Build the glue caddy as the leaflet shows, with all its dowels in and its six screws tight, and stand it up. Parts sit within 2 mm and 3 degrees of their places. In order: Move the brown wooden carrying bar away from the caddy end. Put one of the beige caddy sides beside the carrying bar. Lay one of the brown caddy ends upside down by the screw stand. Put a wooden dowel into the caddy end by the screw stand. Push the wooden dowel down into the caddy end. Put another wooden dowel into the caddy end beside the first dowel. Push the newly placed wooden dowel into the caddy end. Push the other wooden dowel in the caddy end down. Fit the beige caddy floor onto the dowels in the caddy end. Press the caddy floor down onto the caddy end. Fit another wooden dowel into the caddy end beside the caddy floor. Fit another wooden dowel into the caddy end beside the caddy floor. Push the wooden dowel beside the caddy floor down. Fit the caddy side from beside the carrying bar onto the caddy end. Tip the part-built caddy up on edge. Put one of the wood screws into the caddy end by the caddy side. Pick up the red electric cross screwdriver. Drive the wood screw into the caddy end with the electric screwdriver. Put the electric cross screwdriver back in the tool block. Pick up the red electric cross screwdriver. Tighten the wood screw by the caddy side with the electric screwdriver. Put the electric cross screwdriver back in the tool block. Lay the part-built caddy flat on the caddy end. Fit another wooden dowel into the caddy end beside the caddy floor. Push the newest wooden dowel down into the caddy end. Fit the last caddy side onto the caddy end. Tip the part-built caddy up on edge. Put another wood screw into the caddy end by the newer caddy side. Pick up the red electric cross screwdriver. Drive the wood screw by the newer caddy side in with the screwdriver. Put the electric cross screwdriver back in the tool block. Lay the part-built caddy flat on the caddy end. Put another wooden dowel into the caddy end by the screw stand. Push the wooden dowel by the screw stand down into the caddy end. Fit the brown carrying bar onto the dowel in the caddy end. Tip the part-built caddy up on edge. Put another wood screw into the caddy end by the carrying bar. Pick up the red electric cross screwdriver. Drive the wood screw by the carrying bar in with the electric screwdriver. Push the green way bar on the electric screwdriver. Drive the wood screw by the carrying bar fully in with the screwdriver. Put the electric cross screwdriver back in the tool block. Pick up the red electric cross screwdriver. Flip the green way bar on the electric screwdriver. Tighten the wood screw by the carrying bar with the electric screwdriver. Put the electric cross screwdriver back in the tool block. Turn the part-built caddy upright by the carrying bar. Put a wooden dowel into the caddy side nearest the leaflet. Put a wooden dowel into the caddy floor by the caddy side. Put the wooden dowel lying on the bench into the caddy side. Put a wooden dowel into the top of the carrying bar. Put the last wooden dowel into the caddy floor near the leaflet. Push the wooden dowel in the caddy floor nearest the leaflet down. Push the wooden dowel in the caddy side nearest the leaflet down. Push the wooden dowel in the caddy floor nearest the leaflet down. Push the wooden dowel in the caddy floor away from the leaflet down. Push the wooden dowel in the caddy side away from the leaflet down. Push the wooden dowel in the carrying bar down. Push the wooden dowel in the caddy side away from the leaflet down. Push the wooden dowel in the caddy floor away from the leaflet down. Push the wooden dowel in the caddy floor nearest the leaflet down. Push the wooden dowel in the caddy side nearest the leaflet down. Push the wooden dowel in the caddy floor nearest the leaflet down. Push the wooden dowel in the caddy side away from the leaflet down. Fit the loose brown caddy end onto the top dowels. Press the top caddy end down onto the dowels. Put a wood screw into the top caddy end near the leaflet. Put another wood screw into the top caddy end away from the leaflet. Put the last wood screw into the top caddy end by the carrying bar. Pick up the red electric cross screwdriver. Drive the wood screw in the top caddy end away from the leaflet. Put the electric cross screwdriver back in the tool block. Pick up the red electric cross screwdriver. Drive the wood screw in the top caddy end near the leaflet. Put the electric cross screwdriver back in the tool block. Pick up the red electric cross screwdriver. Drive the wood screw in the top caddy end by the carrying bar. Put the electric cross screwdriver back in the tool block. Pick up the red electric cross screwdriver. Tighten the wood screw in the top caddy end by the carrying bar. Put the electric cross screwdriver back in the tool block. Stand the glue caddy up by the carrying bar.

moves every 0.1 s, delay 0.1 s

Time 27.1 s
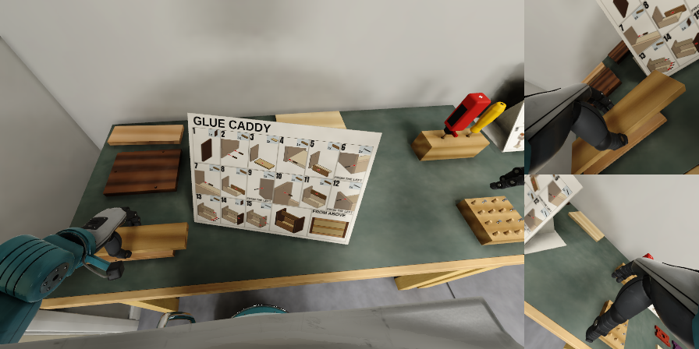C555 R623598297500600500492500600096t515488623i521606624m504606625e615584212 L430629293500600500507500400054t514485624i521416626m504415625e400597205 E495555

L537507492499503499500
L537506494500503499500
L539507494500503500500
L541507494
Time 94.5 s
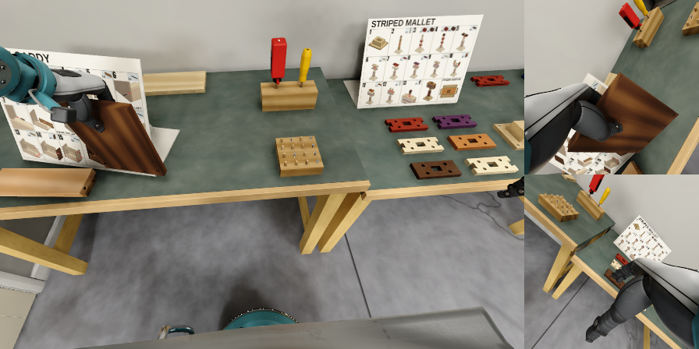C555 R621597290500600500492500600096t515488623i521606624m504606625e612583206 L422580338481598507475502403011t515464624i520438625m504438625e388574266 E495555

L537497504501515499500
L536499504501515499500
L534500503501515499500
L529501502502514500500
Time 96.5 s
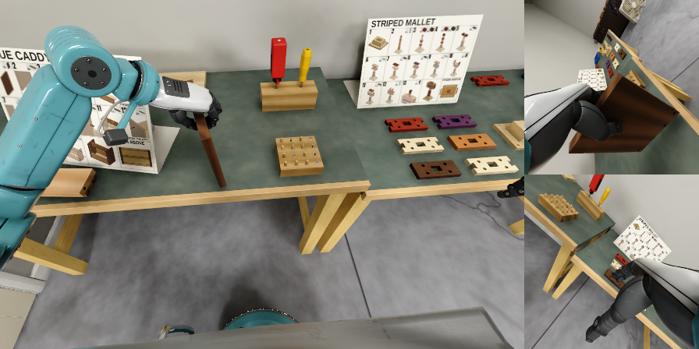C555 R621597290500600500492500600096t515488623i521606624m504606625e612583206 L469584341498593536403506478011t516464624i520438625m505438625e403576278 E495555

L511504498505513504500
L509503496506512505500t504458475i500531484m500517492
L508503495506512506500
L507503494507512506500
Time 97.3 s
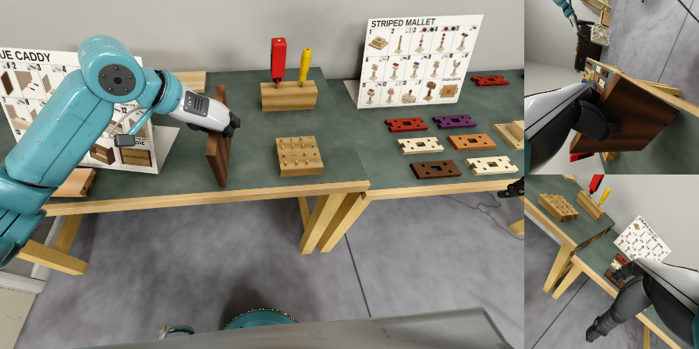C555 R621597290500600500492500600096t515488623i521606624m504606625e612583206 L476587339500587550401494509011t515464624i520438625m503438625e404576279 E495555

L500498499500500500500
L501499499500501501500
L503501498503505503500
L505503496506509505500
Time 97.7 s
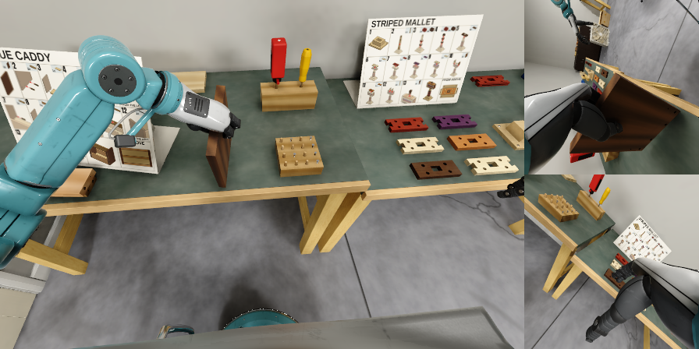C555 R621597290500600500492500600096t515488623i521606624m504606625e612583206 L476588338499587550401493511011t515464624i520438625m503438625e405576280 E495555

L507503495507511506500t504458475m502518491
L507503495506512506500
L507503495506512506500
L506504494507512506500
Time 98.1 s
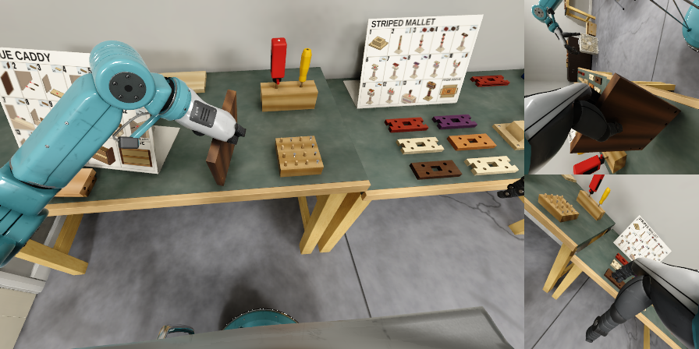C555 R622597294500600500491500600096t515488623i521606624m504606625e613583209 L479589340501582558405483525011t515464624i520438625m504438626e406575283 E495555

L506504494507512506500
L506504495506512506500
L506504496506512506500
L506505496507511506500
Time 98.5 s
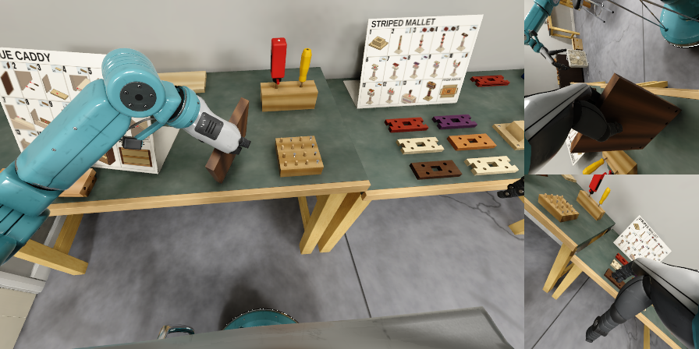C555 R622597294500600500491500600096t515488623i521606624m504606625e613583209 L482591338505576565413472540011t515464624i520438625m504438626e406574284 E495555

L505506496507510508500
L504506496506509510500
L502507496505508511500
L502507496506508511500
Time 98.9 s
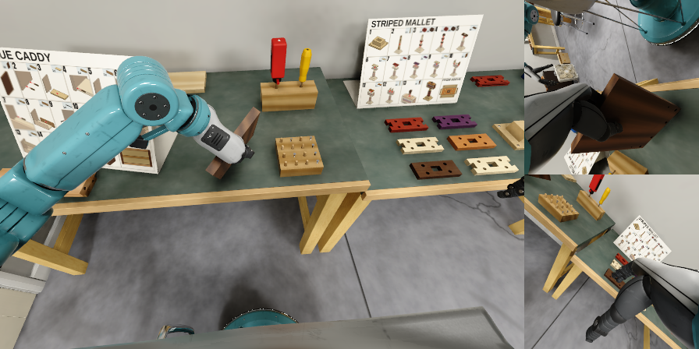C555 R622597294500600500491500600096t515488623i521606624m504606625e613583209 L484594336506570571424457549011t515464624i520438625m504438626e408573285 E495555

L503507496506508511500
L503507495506508511500
L503507495506508510500
L503508495506508510500
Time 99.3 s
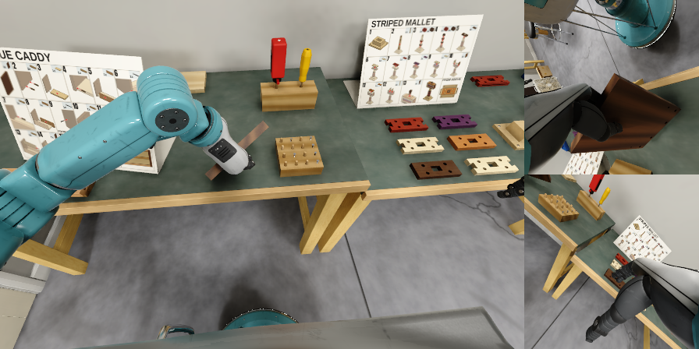C555 R621597290500600500492500600096t515488623i521606624m504606625e612583206 L484597332504566575437443553011t515464624i520438625m504438626e409572284 E495555

L503508495506508511500
L503507495505508511500
L503507495505508511500
L503507495506508511500
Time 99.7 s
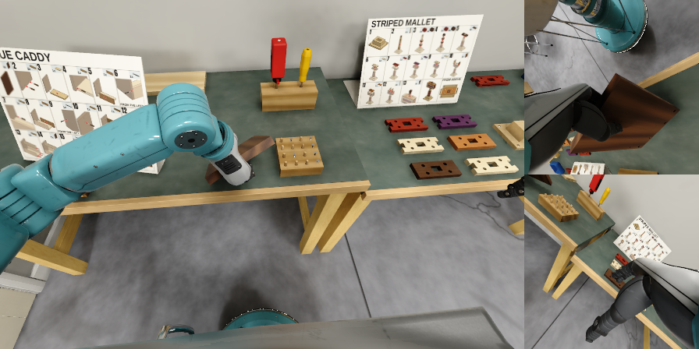C555 R621597290500600500492500600096t515488623i521606624m504606625e612583206 L486600330503560580453430554011t515464624i520438625m504438626e411571286 E495555

L502508494506509511500
L502510494506508511500
L502515493508506510500
L503520492510504510500
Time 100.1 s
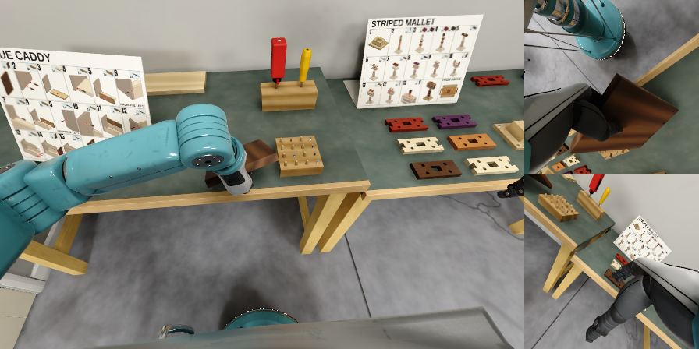C555 R621597290500600500492500600096t515488623i521606624m504606625e611583206 L487604328504554584472420553011t515464624i520438625m504438626e414571287 E495555

L502523490511503510500
L501523491511503509500
L500520492509503508500
L501516494507503507500
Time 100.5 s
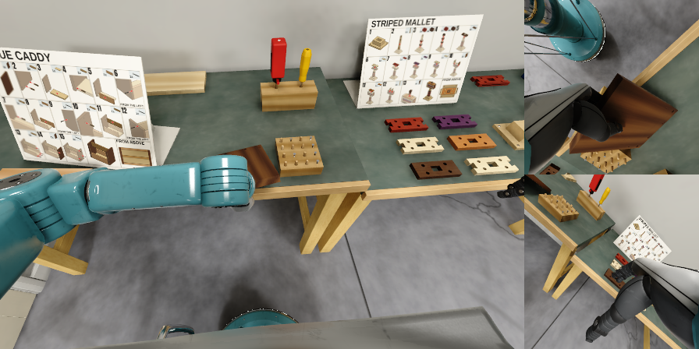C555 R621597290500600500492500600096t515488623i521606624m504606625e611583206 L487615325502539592489409539011t515464624i520438625m504438625e418576286 E495555

L502511496505502505500
L501507498503501503500
L500503499502500501500
hold
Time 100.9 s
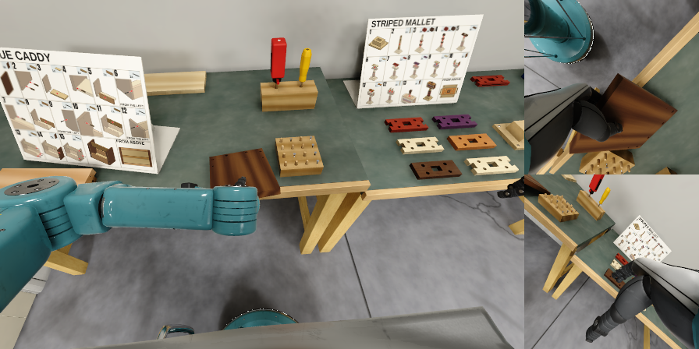C555 R621597290500600500492500600096t515488623i521606624m504606625e611583206 L488619324502534594496406534011t515464624i520438625m504438625e419577285 E495555

hold
hold
L500501500502500500500
L499503499504500501500
L499506498506500501500
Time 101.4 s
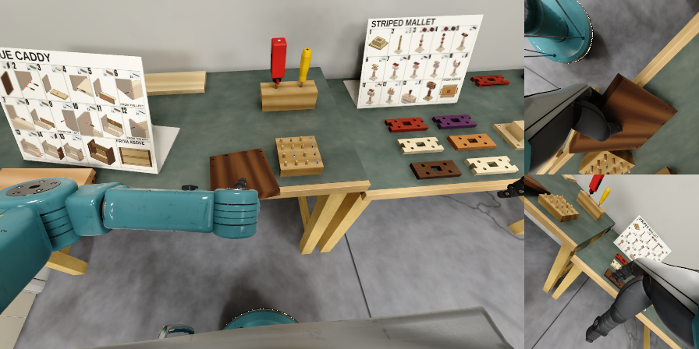C555 R621597290500600500492500600096t515488623i521606624m504606625e611583206 L488619324502532595496405532011t515464624i520438625m504438625e419578285 E495555

L500507498507500501500
L500508498508500501500
L500509498508500501500
L500509498508500502500
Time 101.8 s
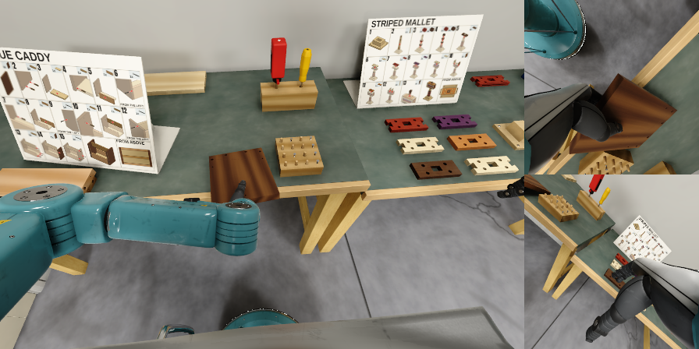C555 R621597290500600500492500600096t515488623i521606624m504606625e612583206 L487622323502524597497403524011t515464624i520438625m504438625e420580284 E495555

L500509498508500502500
L501510498508500501500
L500511498507500501500
L500512498507500501500
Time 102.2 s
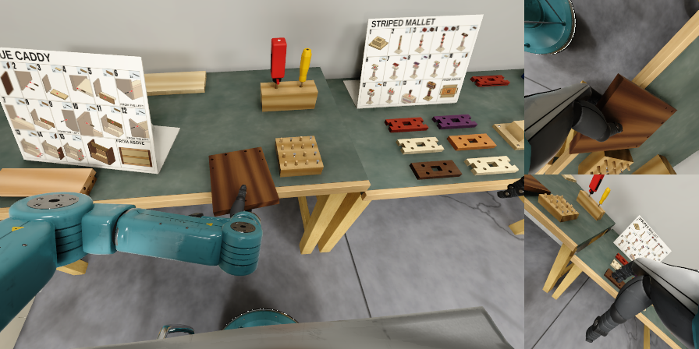C555 R621597290500600500492500600096t515488623i521606624m504606625e611583206 L488627322501511599499401511011t515464624i520438625m504438625e422584281 E495555

L500513499507500501500
L501511498506500500500
L501508498505501500500
L500506498
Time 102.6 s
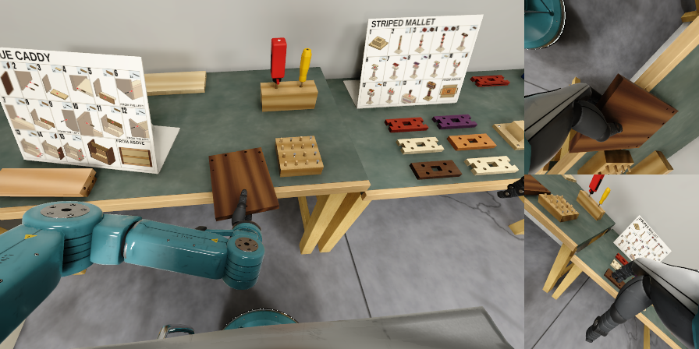C555 R621597290500600500492500600096t515488623i521606624m504606625e612583206 L488631322501503600499400503011t515464624i520439625m504438625e423587279 E495555

L500503499502500500500
hold
hold
hold
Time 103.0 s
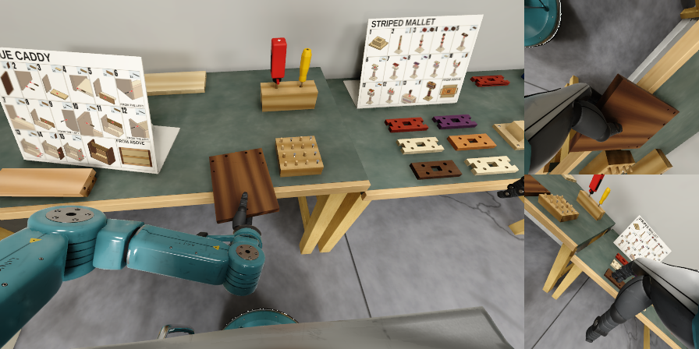C555 R621597290500600500492500600096t515488623i521606624m504606625e612583206 L488633321502500600500400500011t514464624i520438625m504438625e424587279 E495555

L500500500t501477491i500517494m500509496
Lt499500500i500501500m500501500
Lt500501500i500499500m500499500
Lt500501500i499498500m500499500
Lt500501499i500499499m500498499
Lt500502499i500499499m500498499
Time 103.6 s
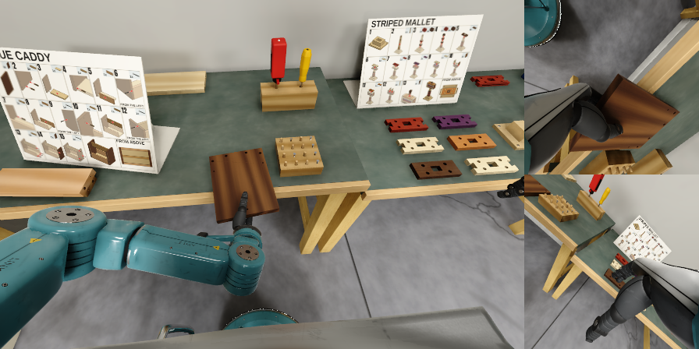C555 R622597294500600500491500600096t515488623i521606624m504606625e613583209 L488632324501500600500400500016t514466624i520435626m504435626e424587281 E495555

Lt500510500i500492500m500493500
Lt500515501i500485500m500487500
Lt501518501i500482500m500485500
Lt501512500i500490500m500491500
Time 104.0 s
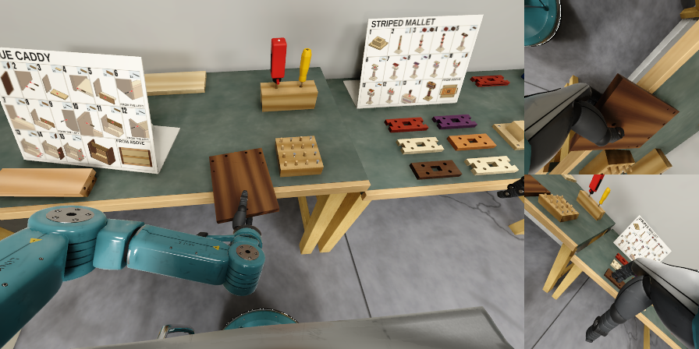C555 R622597294500600500491500600096t515488623i521606624m504606625e613583209 L488632324501500600500400500032t514475624i521427625m504428626e424587281 E495555

Li500498500m500497500
Li500502500
hold
hold
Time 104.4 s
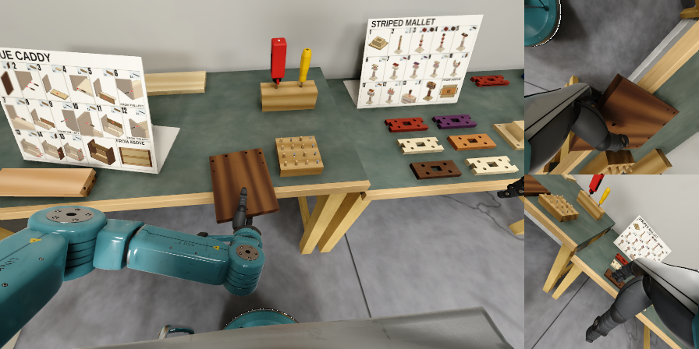C555 R622597294500600500491500600096t515488623i521606624m504606625e613583209 L488632324501500600500400500052t515487624i521419625m504419626e424587281 E495555

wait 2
L498501497500503500500
L497501494500508500500
L494501491500512500500
L493501488500515500500
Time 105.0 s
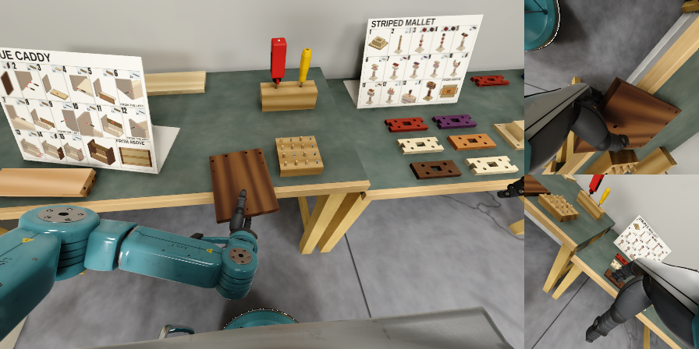C555 R622597294500600500491500600096t515488623i521606624m504606625e613583209 L487633322511500599500400500052t515487624i521419625m504419626e419586281 E495555

L493500486500517500500
L493498486500517500500t500501500m500499500
L495498487500517500500
L497499488500517500500t500502500i500499500
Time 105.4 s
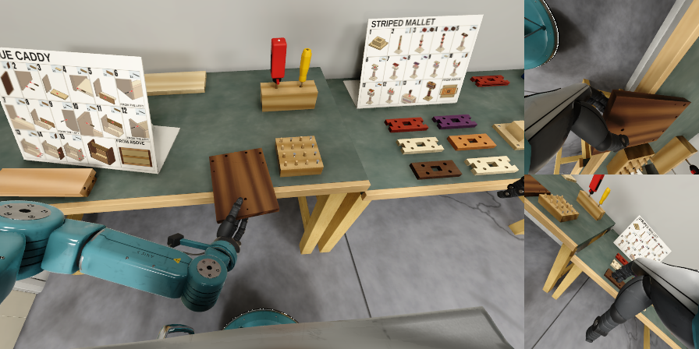C555 R622597294500600500491500600096t515488623i521606624m504606625e613583209 L486632316536500593500400500053t515487624i521419625m504419626e408580280 E495555

L497499488500517500500t500501500
L497499488501517500500t500501500m500499500
L497500488500517500500t500501500
L496500488500516500500t500502500i500498500m500498500
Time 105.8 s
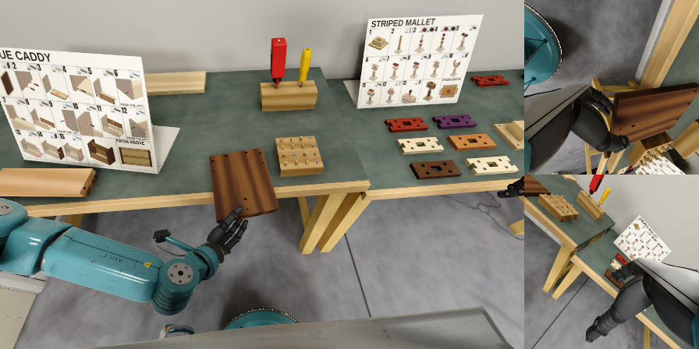C555 R622597294500600500491500600096t515488623i521606624m504606625e613583209 L485632311555500583500400500055t515488624i521418625m504418626e401576279 E495555

L497499489498512499500
L500498490496507498500e489494495
L503498493493499496500t500501500
L504498495491492495500t500502500i500499500m500499500
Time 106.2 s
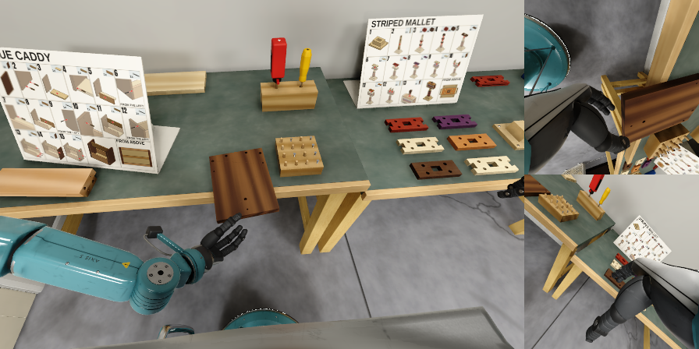C555 R622597294500600500491500600096t515488623i521606624m504606625e613583209 L485632306566502575497400506058t515490624i521417625m504417626e394571277 E495555

L505497496489489495500
L506497497489488495500i500498500m500498500
L506498497489488495500t500501500
L506498496489488494500t500501500i500498500m500498500
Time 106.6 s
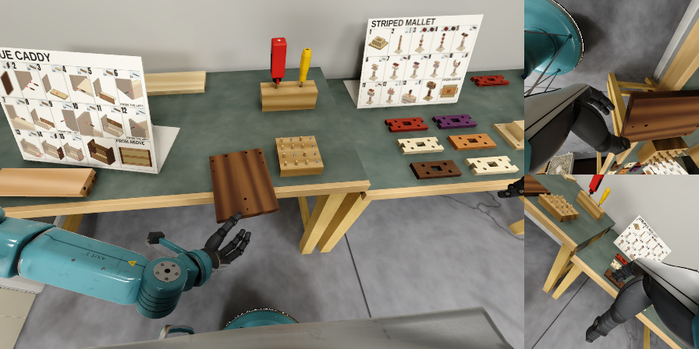C555 R622597294500600500491500600096t515488623i521606624m504606625e613583209 L487631304552511584487403521061t515491624i521415625m504415625e397574278 E495555

L505498496489488494500t500501500
L506498496489489495500t500502500
L506497497489489495500i500499500m500499500
L505496498489488495500t500502500i500498500m500498500
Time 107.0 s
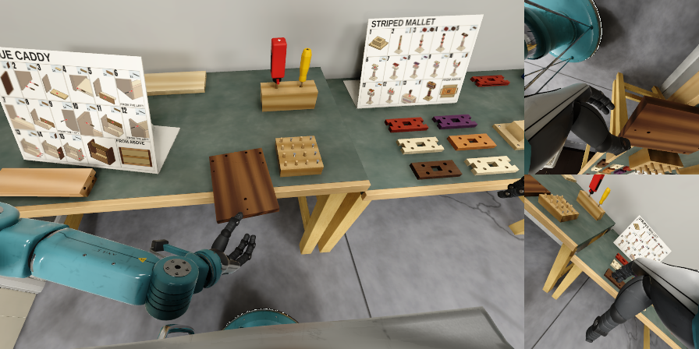C555 R622597294500600500491500600096t515488623i521606624m504606625e613583209 L489630303541520589476408532064t515493624i521414625m504414625e400576278 E495555

L505497497489488495500
L505498496489489494500t500502500
L505498497490489494500t500501500
L504497498490488495500t500502500i500499500m500499500
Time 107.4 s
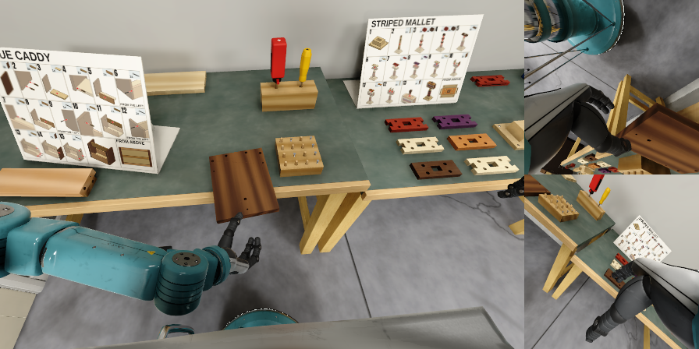C555 R622597294500600500491500600096t515488623i521606624m504606625e613583209 L491629302525533591461418541067t515494624i521412625m504412625e403578278 E495555

L505497497489488495500t500501500
L505498498489489494500t500502500i500498500m500498500
L505498498489489494500t500501500
L505498497489488495500t500502500i500498500
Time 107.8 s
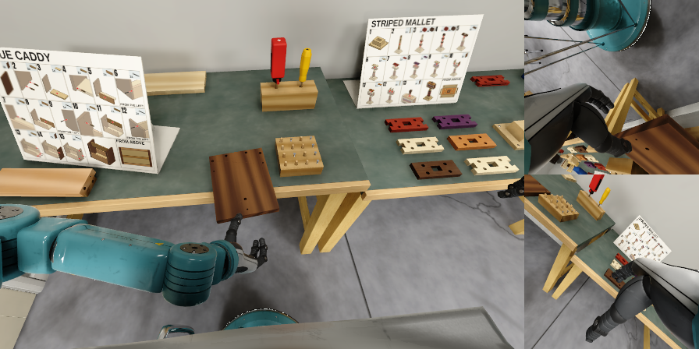C555 R622597294500600500491500600096t515488623i521606624m504606625e613583209 L492629301513547587447429546070t515496624i521411625m504410625e406580278 E495555

L505497497489488495500t500501500
L504497499489489495500t500502500i500498500m500498500
L503498501489489494500
L501499502490488494500t500502500i500498500m500497500
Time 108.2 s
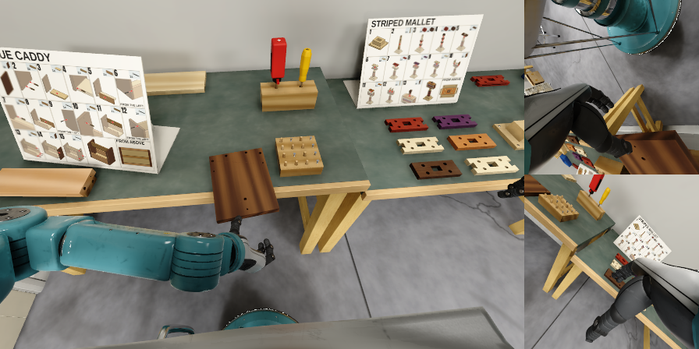C555 R622597294500600500491500600096t515488623i521606624m504606625e613583209 L493628300504559581435440546073t515497624i521409625m504409625e408582279 E495555

L500500502490488495500t500502500i500498500
L500500503489489495500t500503500i500498500m501498500
L501499504489489494500i500498500m501498500
L500500504489489494500t500502500i500498500m500498500
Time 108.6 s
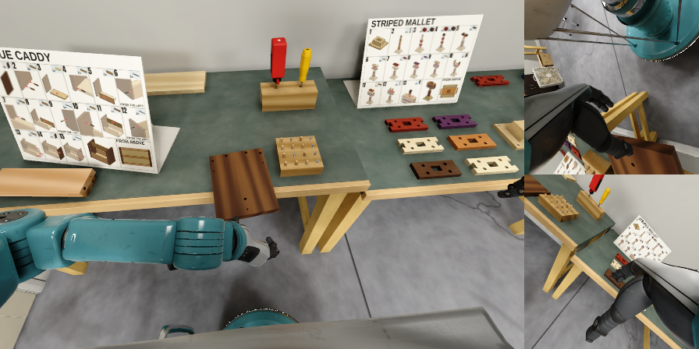C555 R622597294500600500491500600096t515488623i521606624m504606625e613583209 L493628301495572569421455542079t515500624i521406625m504406625e408583278 E495555

L500501504489489495500t500502500i500498500m500497500
L500500504489488495500t500502500i500498500
L500500504489488495500t500503500i500497500m500497500
L499500504490489494500
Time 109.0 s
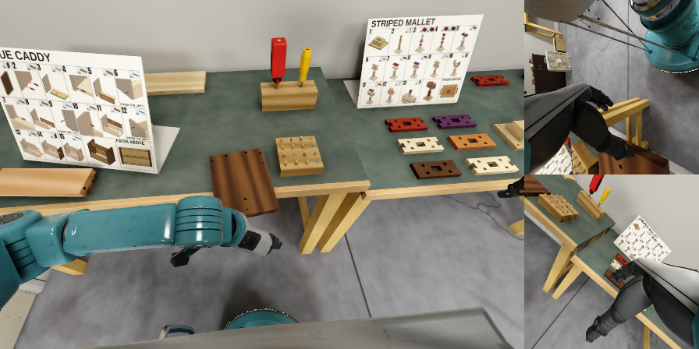C555 R622597294500600500491500600096t515488623i521606624m504606625e613583209 L493629302490583554412468534085t515503624i521403625m504403625e408584277 E495555

L499500504490489494500t500503500i500498500m500497500
L500500504489488495500i500498500
L500501505489488495500t500502500i500498500m500497500
L500501505489489494500t500502500i500498500
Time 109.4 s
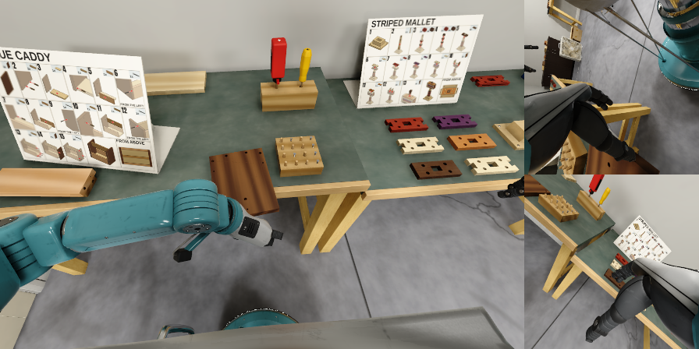C555 R622597294500600500491500600096t515488623i521606624m504606625e613583209 L493629303489592539405480522091t515506624i521400625m504400626e407584276 E495555

L499501504489489494500t500502500i500498500m500498500
L499500504489489495500t500502500i500498500m500498500
L499500504489488495500t500502500i500498500m500497500e497499498
L499501504490488495500t500502500i500498500
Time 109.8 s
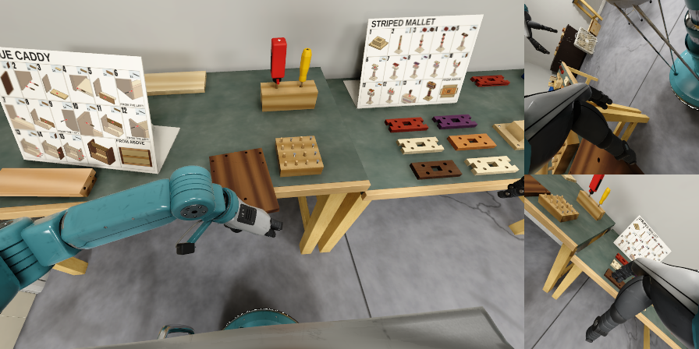C555 R622597294500600500491500600096t515488623i521606624m504606625e613583209 L493630304492597521401490508096t515509624i521397625m504397626e406585275 E495555

L498501504490489495500t500502500m500497500
L499501504489489495500t500502499i500498499
L499501503491490495500m500498500
L499501502493492496500t501501500
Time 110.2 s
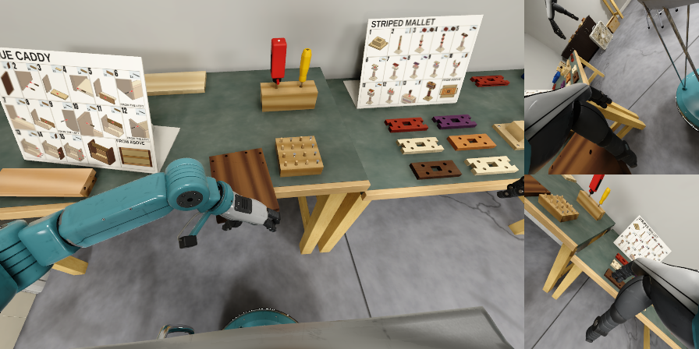C555 R622597294500600500491500600096t515488623i521606624m504606625e613583209 L493631305497600505400498492096t515512623i521395624m504395626e405586273 E495555

L499500501495495497500i500499500
L500500500497497498500
hold
hold
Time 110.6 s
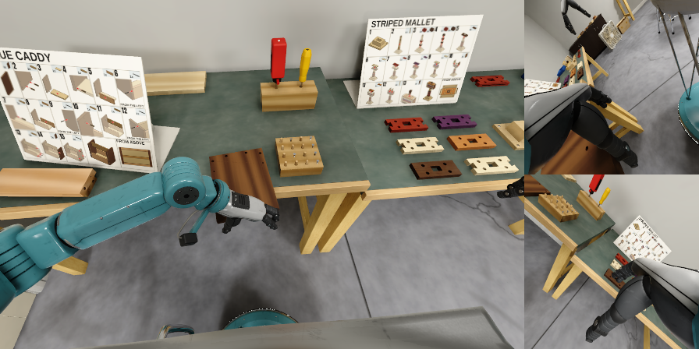C555 R622597294500600500491500600096t515488623i521606624m504606625e613583209 L493631305500600500401500487096t516512623i521394624m504394626e405586272 E495555

hold
L499501505
L498501510
L496501515
L495501519
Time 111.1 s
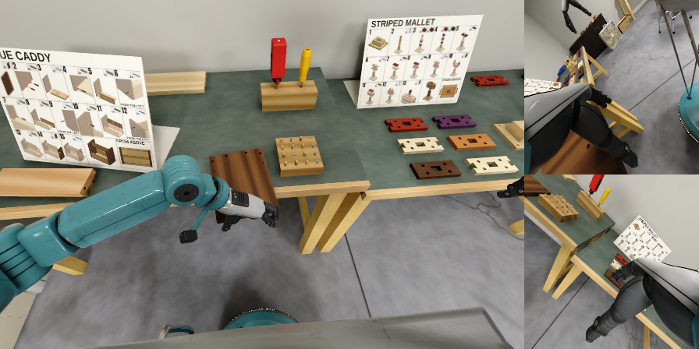C555 R622597294500600500491500600096t515488623i521606624m504606625e613583209 L492631308500600500401500487096t516512623i521394624m504394626e405586273 E495555

L495501522
L496501523t499500500
L496500522t498500500
L496500521
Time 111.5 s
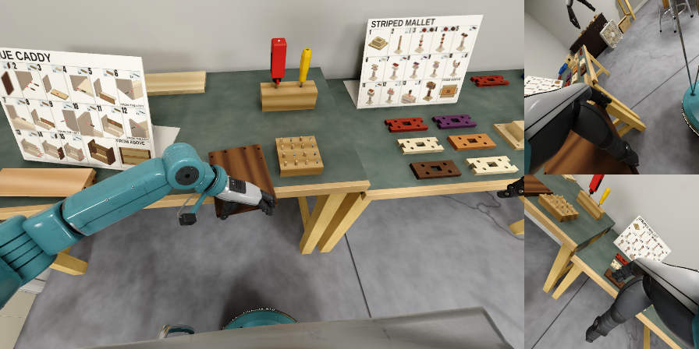C555 R622597294500600500491500600096t515488623i521606624m504606625e613583210 L490632316500600500401500487096t517512623i521394624m505394626e407584276 E495555

L495500520t497500500
L495499520m499499499
L494499521
L495500521
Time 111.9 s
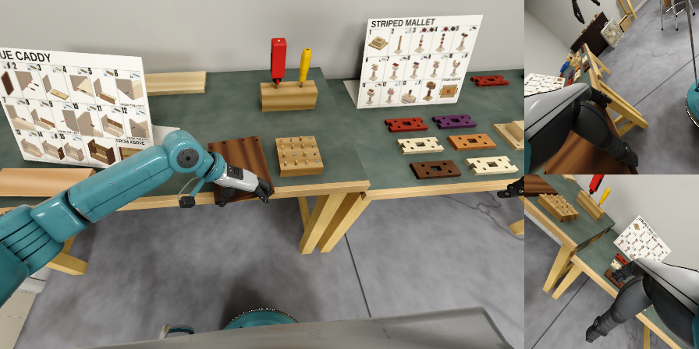C555 R622597294500600500491500600096t515488623i521606624m504606625e613583210 L488631326500600500401500487096t516512623i521394624m504394625e409582280 E495555

L496500518m499500500
L497500514
L498501509
L499501506
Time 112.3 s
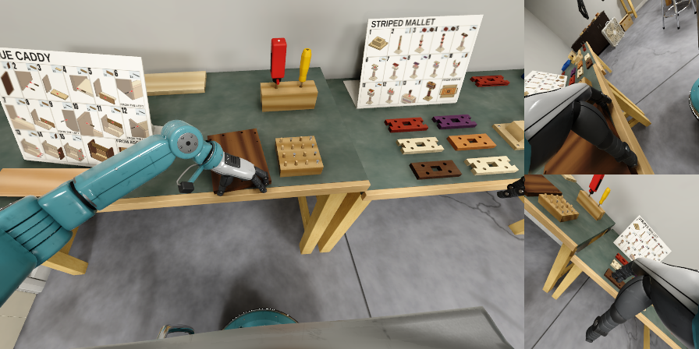C555 R622597294500600500491500600096t515488623i521606624m504606625e613583209 L486631332500600500401500487096t515512623i521394624m504393625e412581282 E495555

L499500504
hold
Lm499501501
hold
